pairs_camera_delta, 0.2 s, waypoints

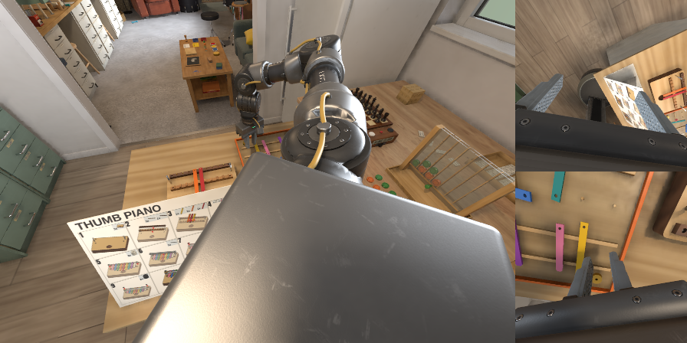R -31 -123 863, 0 62 79, -76 51 -40, 26. L -568 91 211, 0 62 79, 41 -72 56, 110. Head -66 52. Camera 1471, 0 -62 -79

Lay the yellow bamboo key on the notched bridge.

R: position x=+13 y=-3 z=+10 rotation rx=+0.5 ry=+5.9 rz=+7.5 | L: position x=+0 y=+0 z=+0 | head pan=+0.1 tilt=+0.0
